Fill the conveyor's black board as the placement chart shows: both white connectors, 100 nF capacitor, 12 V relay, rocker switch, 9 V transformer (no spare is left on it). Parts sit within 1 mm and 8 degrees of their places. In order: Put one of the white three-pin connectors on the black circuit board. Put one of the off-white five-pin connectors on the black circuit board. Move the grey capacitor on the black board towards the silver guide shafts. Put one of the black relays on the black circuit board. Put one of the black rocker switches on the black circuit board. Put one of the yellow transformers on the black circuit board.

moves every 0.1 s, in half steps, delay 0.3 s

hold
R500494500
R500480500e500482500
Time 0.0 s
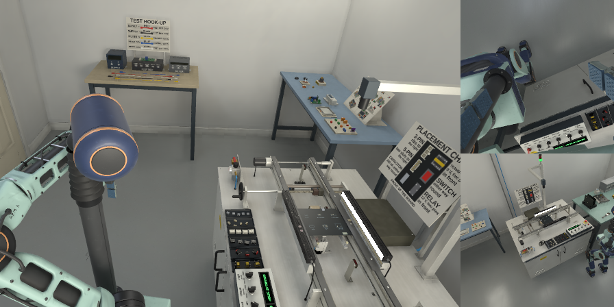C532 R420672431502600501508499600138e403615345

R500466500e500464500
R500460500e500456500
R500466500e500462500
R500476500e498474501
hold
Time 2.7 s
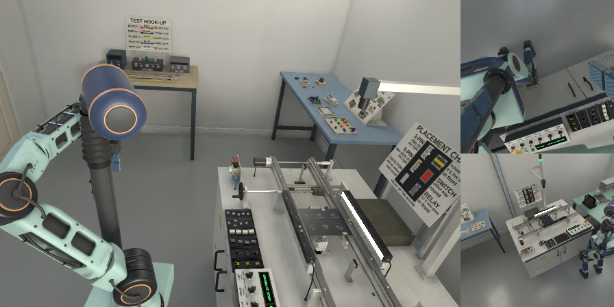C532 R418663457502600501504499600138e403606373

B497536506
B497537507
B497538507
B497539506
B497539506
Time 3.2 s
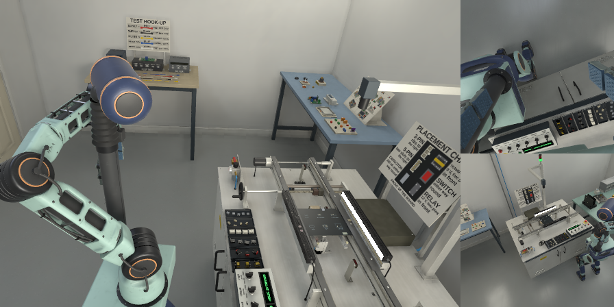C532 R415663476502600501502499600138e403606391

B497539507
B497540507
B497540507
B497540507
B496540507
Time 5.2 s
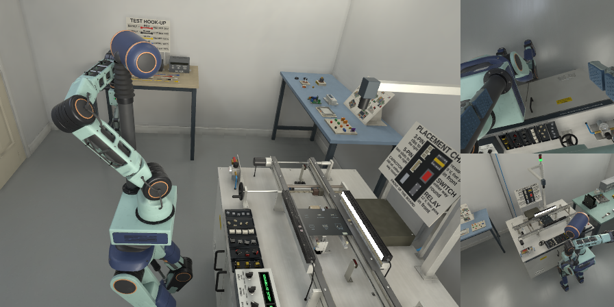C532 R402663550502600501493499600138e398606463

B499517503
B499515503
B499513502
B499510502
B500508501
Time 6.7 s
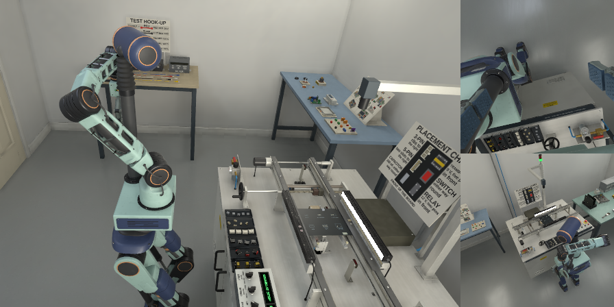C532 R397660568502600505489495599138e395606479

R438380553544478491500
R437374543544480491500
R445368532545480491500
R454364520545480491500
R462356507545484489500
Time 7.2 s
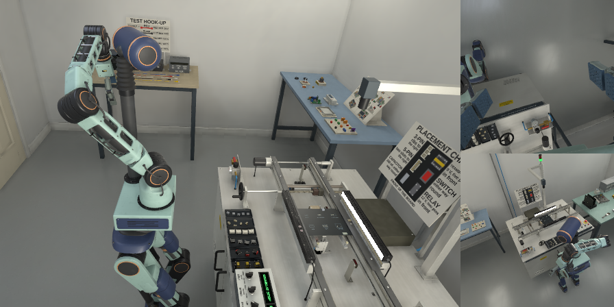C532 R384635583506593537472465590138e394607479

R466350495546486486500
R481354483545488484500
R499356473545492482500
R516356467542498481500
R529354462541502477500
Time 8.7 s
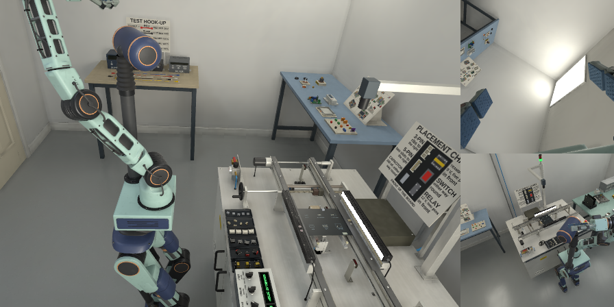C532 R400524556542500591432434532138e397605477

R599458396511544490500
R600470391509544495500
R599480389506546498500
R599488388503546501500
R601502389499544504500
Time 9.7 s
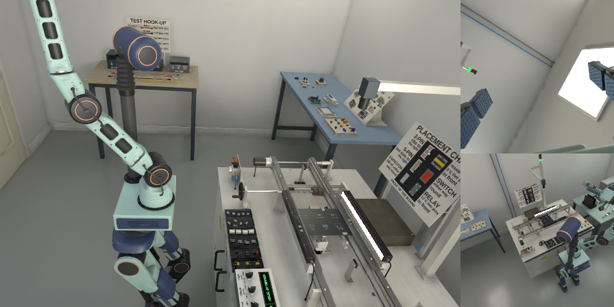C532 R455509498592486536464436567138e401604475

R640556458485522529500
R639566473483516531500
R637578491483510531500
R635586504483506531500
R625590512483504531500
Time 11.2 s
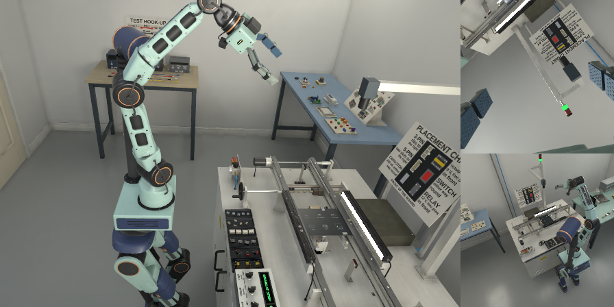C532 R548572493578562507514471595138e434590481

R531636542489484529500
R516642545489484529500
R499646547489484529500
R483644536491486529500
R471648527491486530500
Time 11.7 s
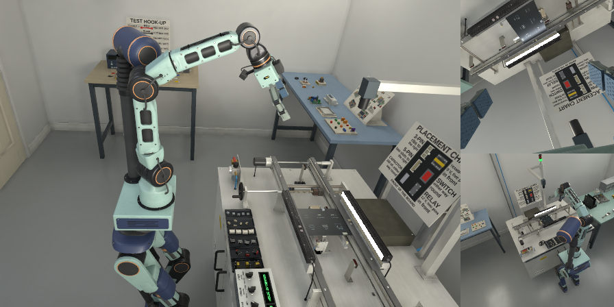C532 R562613506555583508506487599138e446588492

R462648519491486530500
R455642516492488532500
R446626510493490530500
R443604507495492527500
R446578502497496522500
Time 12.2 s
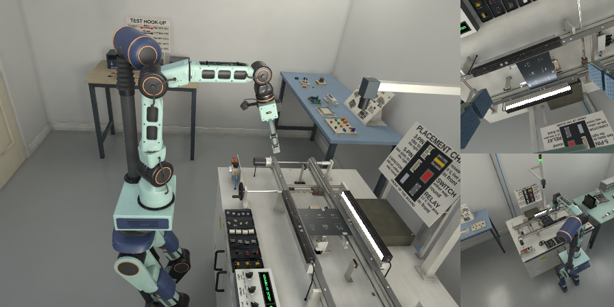C532 R557649514531595505495496600138e450588496

R453558499498498518500
R467538497498498513500
R482520496499500509500
R493508498
R497502499
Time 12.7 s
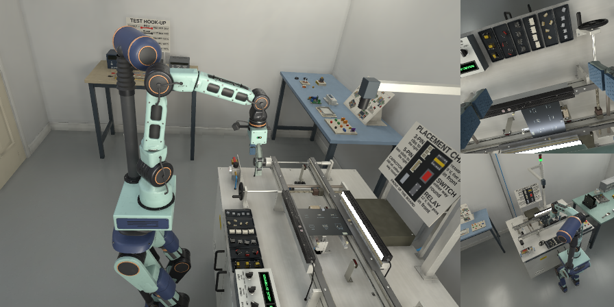C532 R541677515507600502489499599138e453588500

hold
R500500500
B501500500
B509502502
B521504505
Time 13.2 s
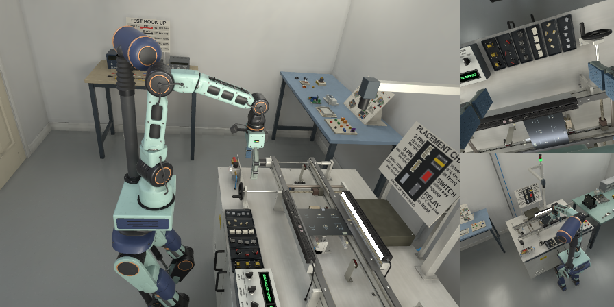C532 R539678514505600502490499599138e453588500

B529505506
B526505505
hold
hold
hold
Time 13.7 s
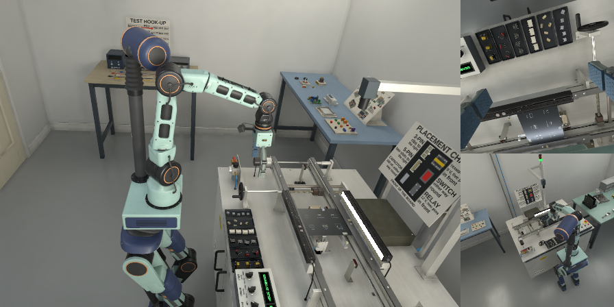C532 R550679519504600502488499599138e464588503

hold
hold
hold
hold
hold
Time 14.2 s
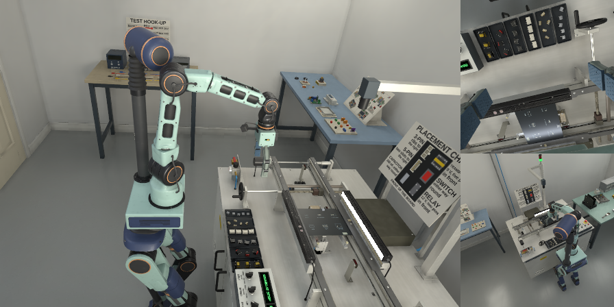C532 R550678519505600502488499599138e464588503

R498512501
R496524499
R495546498
R495566498500500500497
R495586498
R494596496501502502475
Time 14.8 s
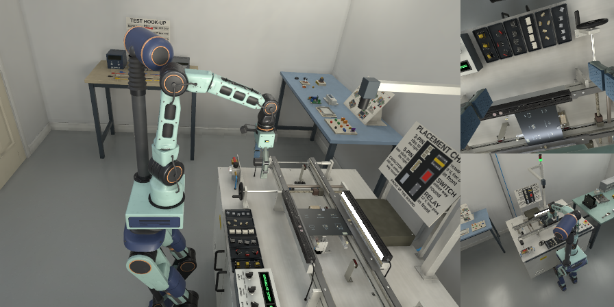C532 R549682519505600502488499599138e465588504

R495590493
R498574494500502500460
R498560494500502500470
R498556494500502500460
R497558497
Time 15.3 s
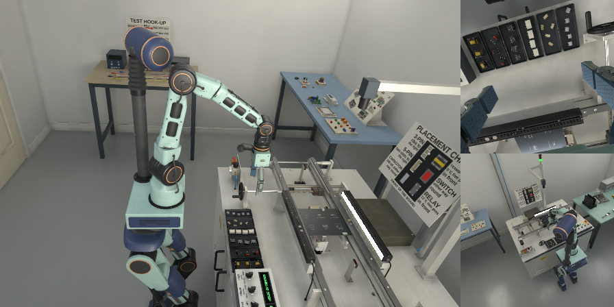C532 R548706518503600502489499599112e473590512

R493562498500502500466
R493564498
R494570496500500500473
R494584496500500500500
R494594496500502500500
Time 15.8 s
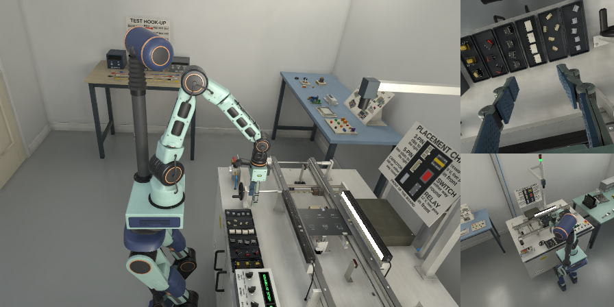C532 R547722517502600502491499600053e483593518

R492596494e571540526
R491588493e568542514
R492574494
R494556496
R497538499
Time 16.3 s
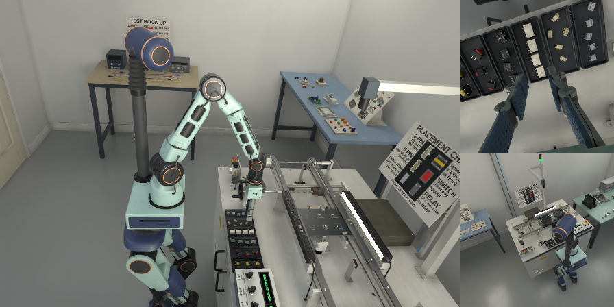C532 R545747515501600501492499600032e502603525

R500522500
R500510500
hold
hold
hold
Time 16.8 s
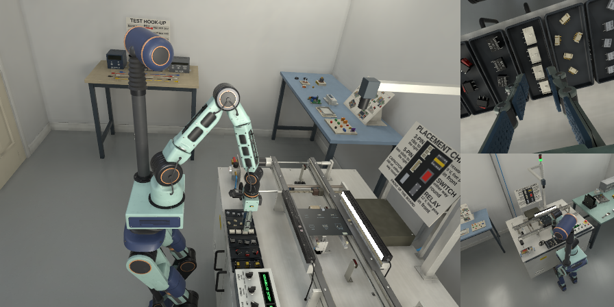C532 R544758515502600501492499600032e509608524

R504514501500500500494
R506526500500500500492
R506526500
R502518499
hold
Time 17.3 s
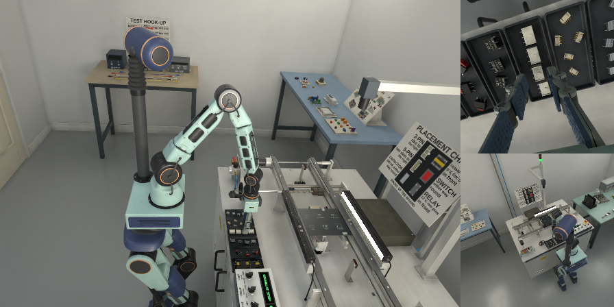C532 R544761515502600501492499600029e511609524

R500502500
hold
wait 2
R500504500
R501508502
R501510502
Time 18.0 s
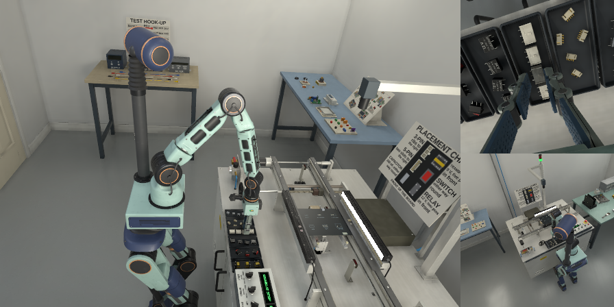C532 R545764515502600501492499600024e514611523

R500510500
R499510498
R499508498
R500504500
hold
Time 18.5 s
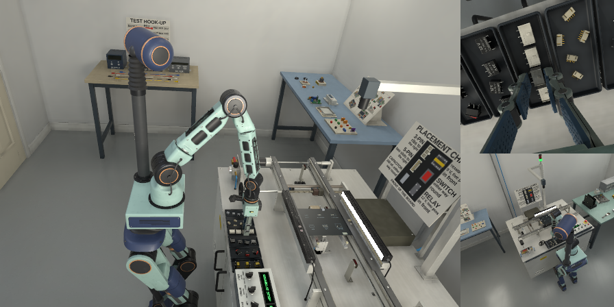C532 R545766515502600501492499600024e516613523

hold
R500500500500500500492
hold
hold
hold
hold
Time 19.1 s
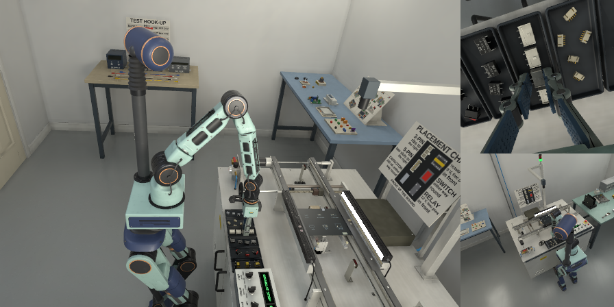C532 R545767515502600501492499600019e517614522

R500500500500500500495
hold
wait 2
Re502500495
Re502500489
R500496500e498496488
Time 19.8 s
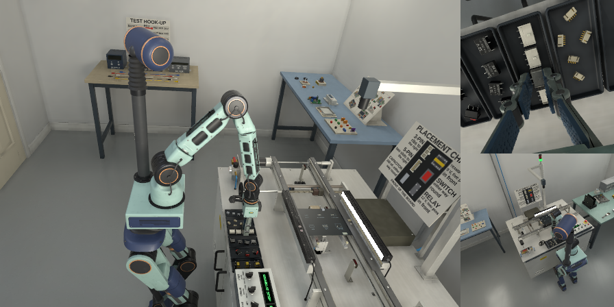C532 R545767515502600501492499600019e517614522

R500486500e490490495
R503472503e479482505
R510452509
R519446519494498494500
R528456533481496481500
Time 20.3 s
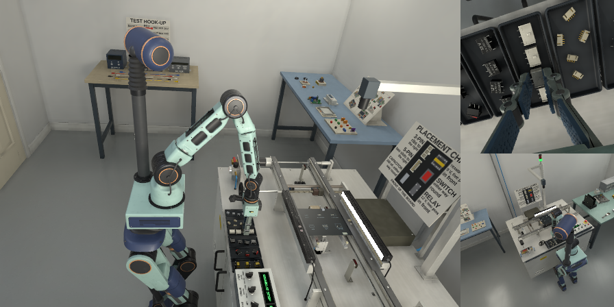C532 R545764515502600502492499600019e515611521

R530468543472488474500
R519476544467472471500e420506617
R506480542464458474500e411516616
R495478542464452481500e401524612
R488472544459448487500e386530609
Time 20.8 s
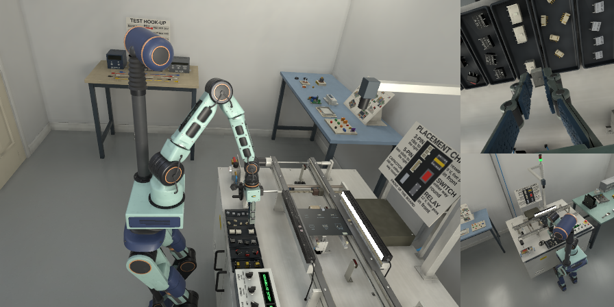C532 R551753523519597486482518597019e497607541

R478466548456448490500e371534593
R469460551455448492500e361536576
R462454555449450494500e357538558
R456454557446450496500
R450458558444454498500
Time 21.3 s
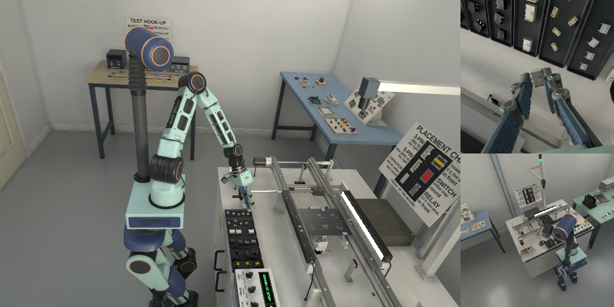C532 R548746534540586469449550570019e474612562

R446464557443458501500
R446472557439460502500
R450480551438464505500e455536516
R454496550435466508500e483538525
R459512546433470508500e492558537
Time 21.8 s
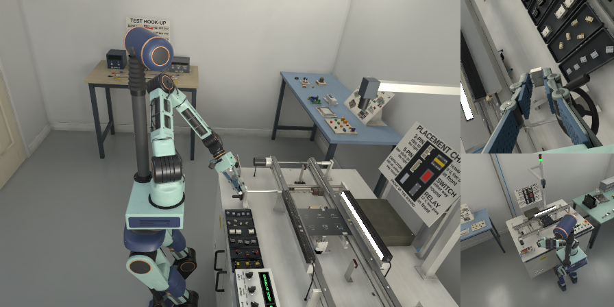C532 R535733549559565452431571511019e440621571

R466528542433474508500
R471540538434478510500
R478550533432482511500
R485558529432486513500
R490568527433490515500
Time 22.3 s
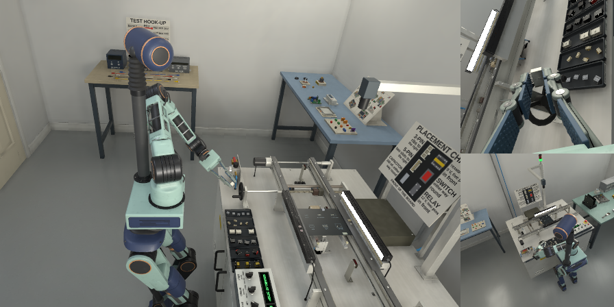C532 R524735562572535440432554450019e432635579

R493580523435494514500
R496586518455496511500e519626519
R499582515477498508500
R500570513
R501558508
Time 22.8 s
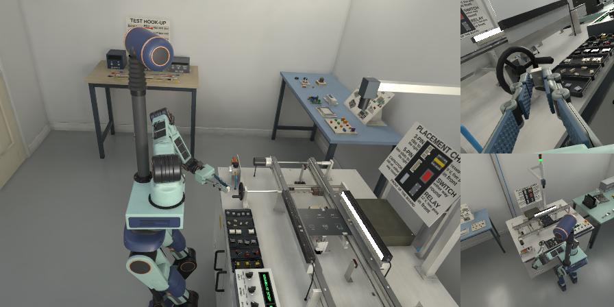C532 R521755571576503435435502424019e437676591

R501538504
R501522502
R500510500
R499504498500500500500
hold
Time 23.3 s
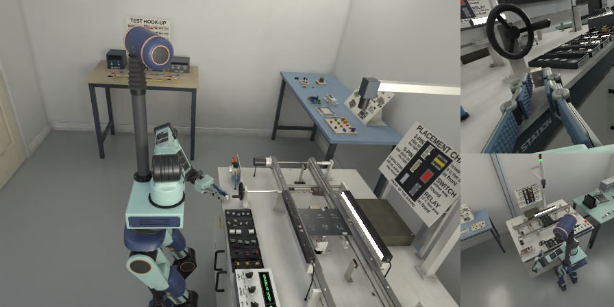C532 R521768573576502435435499424019e440689591

hold
hold
R500504500
R500508500
R499508498
R500500500
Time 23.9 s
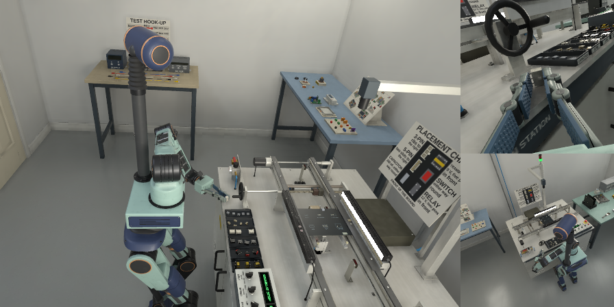C532 R520769573576502435435499424019e440690591

hold
hold
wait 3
R500500500500500500518
hold
hold
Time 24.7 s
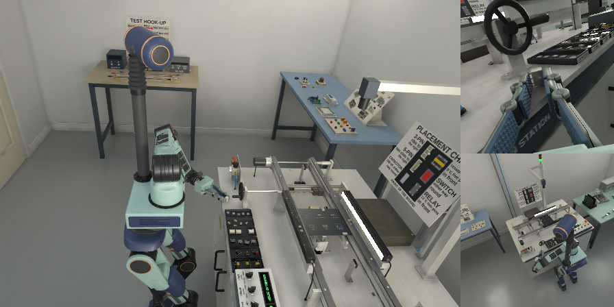C532 R520769573576502435435499424019e440690591

hold
hold
hold
R498494501501500502500
R498488501504500505500
R500488500513500514500
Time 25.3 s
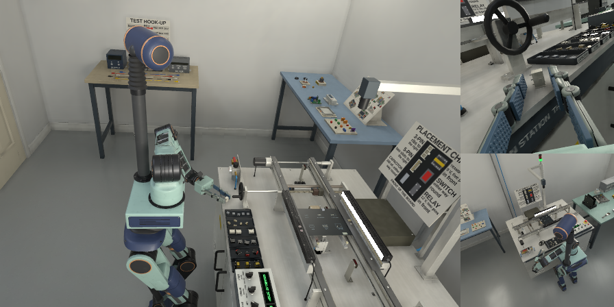C532 R520769573576502435435499424037e440690591

R500492500521500524500
R502492499529500534500
R502490499533500541500
R502488499537502544500
R500490500537502546500
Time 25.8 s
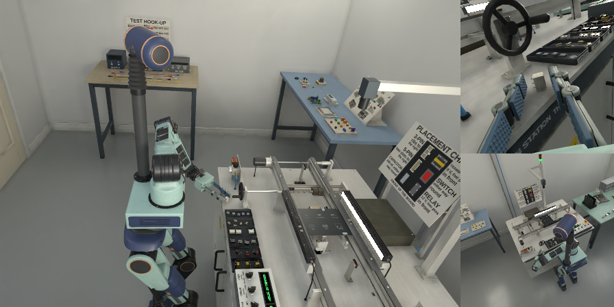C532 R520767572575520437436499423037e441671592

R501492497537502546500
R505494496537500546500
R507494495537500544500
R506494494537502546500
R506496494537502546500
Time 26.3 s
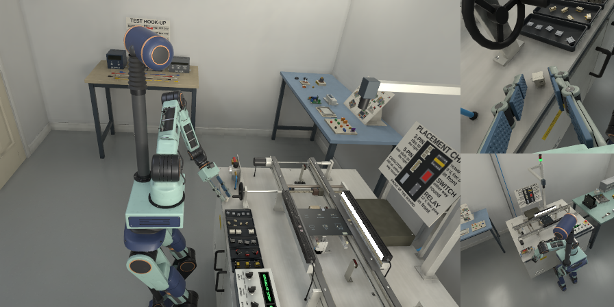C532 R521765572555568452436498423037e457634582

R506498494537502544500e623434404
R505498496535500541500e622454401
R506498498532500538500e617470398
R505498496526500531500
R505500496519500525500
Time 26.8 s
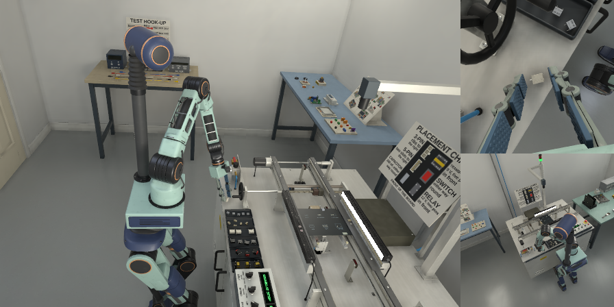C532 R522765570520596481437498423037e487614559

R502506499512500517500
R501510502
R499508503
R500504500
hold
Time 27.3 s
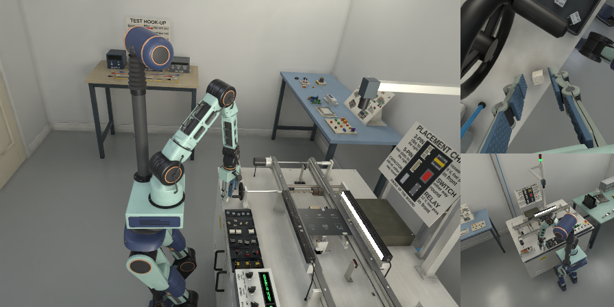C532 R523765570499600499437499422037e505612542

hold
R500500500501500502477
hold
R500500500
hold
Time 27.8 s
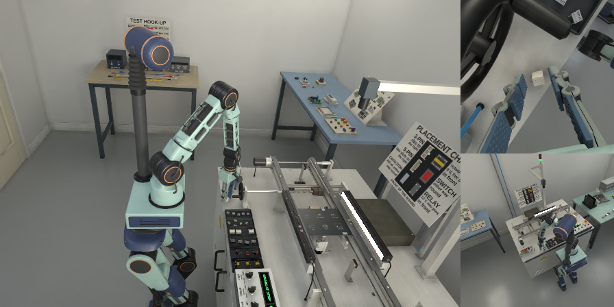C532 R523766570498600500437499422037e507613542

hold
hold
R500500500500500500493
R500500500500500500504
hold
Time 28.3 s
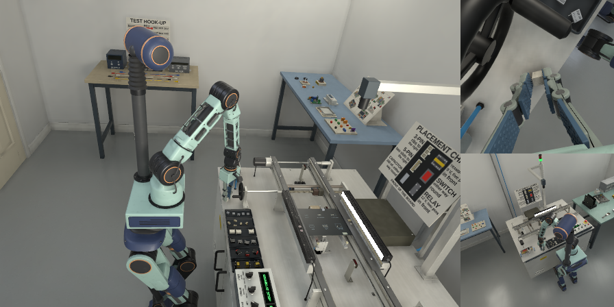C532 R523766570497600500437498422019e507614542

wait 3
R502498499
R502496499500504500500
R501496502500514500500
R498498501499528498500
R498500501499548498500
R498500501500566500500
